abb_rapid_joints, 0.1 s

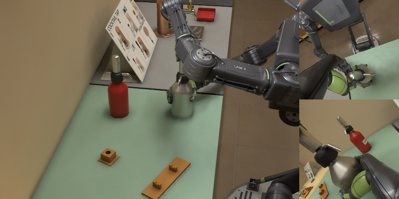R joints 34 28 -59 109 -146 18 -86, 438 106 89, -11 98 -14, 99 12 2, 66, tips 15 6 124, 21 87 125, 4 86 125, -13 88 122, -27 94 107. L joints 110 24 -84 80 126 -105 -88, 439 86 261, 28 12 -95, 85 43 30, 22, tips 22 -28 124, 22 -67 125, 6 -62 124, -10 -43 56, -22 -42 51. Torso joints 355. Base. Camera 25 1679 1226, 27 -77 -57, -95 -31 -2
T_ROB_R: MoveAbsJ [33.6,27.5,-58.8,109.0,-146.4,17.5,-86.3], vmax, fine, tool0;
T_ROB_R: g_MoveTo 65.8;
T_ROB_R: Set_thumb [15.1,5.7,123.7];
T_ROB_R: Set_index [21.2,86.6,125.5];
T_ROB_R: Set_middle [3.9,86.2,125.2];
T_ROB_R: Set_ring [-12.7,88.1,121.6];
T_ROB_R: Set_little [-27.0,94.4,107.2];
T_ROB_L: MoveAbsJ [109.6,23.6,-84.5,80.4,126.2,-105.1,-88.4], vmax, fine, tool0;
T_ROB_L: g_MoveTo 21.7;
T_ROB_L: Set_thumb [21.6,-27.9,123.9];
T_ROB_L: Set_index [21.8,-66.9,124.8];
T_ROB_L: Set_middle [5.8,-62.3,123.5];
T_ROB_L: Set_ring [-10.1,-42.7,56.0];
T_ROB_L: Set_little [-21.7,-41.8,50.8];
Set_torso [354.9];
Set_base [0.0,0.0,0.0];

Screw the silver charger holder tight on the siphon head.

T_ROB_R: MoveAbsJ [34.5,28.1,-59.6,108.5,-144.8,17.1,-86.0], vmax, fine, tool0;
T_ROB_R: g_MoveTo 50.9;
T_ROB_R: Set_thumb [16.4,52.8,113.7];
T_ROB_R: Set_index [20.8,64.0,124.2];
T_ROB_R: Set_middle [4.2,73.6,122.5];
T_ROB_R: Set_ring [-11.7,79.4,121.1];
T_ROB_R: Set_little [-27.2,90.3,108.7];
T_ROB_L: MoveAbsJ [109.5,22.8,-84.4,80.2,125.6,-107.3,-92.4], vmax, fine, tool0;
T_ROB_L: g_MoveTo 20.0;
T_ROB_L: Set_thumb [18.5,-27.4,123.9];
T_ROB_L: Set_index [22.9,-67.6,124.8];
T_ROB_L: Set_middle [5.8,-64.9,124.5];
T_ROB_L: Set_ring [-10.6,-42.3,56.4];
T_ROB_L: Set_little [-21.3,-41.7,50.7];
Set_torso [355.7];
